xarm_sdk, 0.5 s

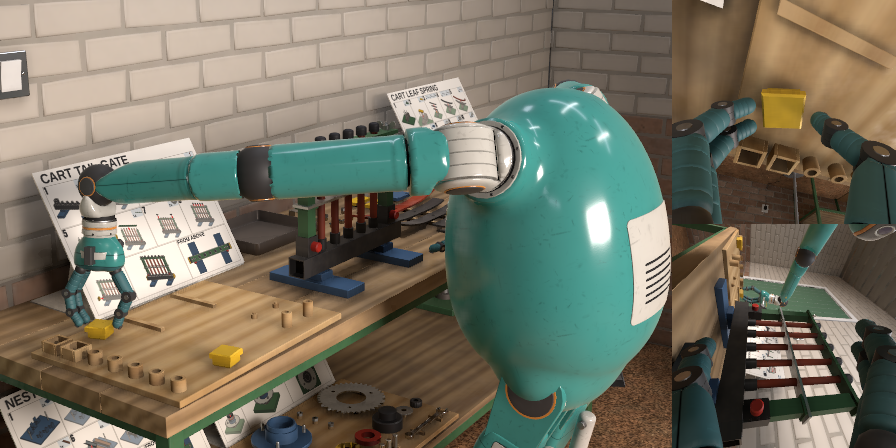R 287 -174 963, 23 95 21, -23 -16 96, 126, tips 0 -75 146, 12 74 147, -12 74 147. L 561 543 897, -5 13 -99, -93 -37 0, 51, tips 0 34 145, 12 -34 146, -12 -34 147. Base. Camera -721 1568 1523, 58 -77 -28, -80 -60 -1
right.set_servo_cartesian([287.2, -173.9, 962.7, 77.6, 10.8, 164.0])
right.set_gripper_position(850)
right.move_thumb(0.0, -75.0, 145.6)
right.move_index(11.5, 73.7, 146.7)
right.move_middle(-11.5, 73.7, 146.7)
left.set_servo_cartesian([561.0, 542.8, 896.6, 180.0, 8.1, -68.6])
left.set_gripper_position(345)
left.move_thumb(0.0, 34.1, 145.3)
left.move_index(11.5, -34.2, 146.4)
left.move_middle(-11.5, -34.2, 146.6)
base.move(0.0, 0.0, 0.0)

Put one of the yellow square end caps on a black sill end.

right.move_thumb(0.0, -74.9, 145.6)
right.move_index(11.5, 73.6, 146.8)
right.move_middle(-11.5, 73.6, 146.8)
left.set_servo_cartesian([562.0, 541.4, 888.2, 180.0, 8.1, -68.5])
left.set_gripper_position(364)
left.move_thumb(0.0, 36.5, 145.2)
left.move_index(11.5, -34.7, 146.9)
left.move_middle(-11.5, -34.4, 146.6)
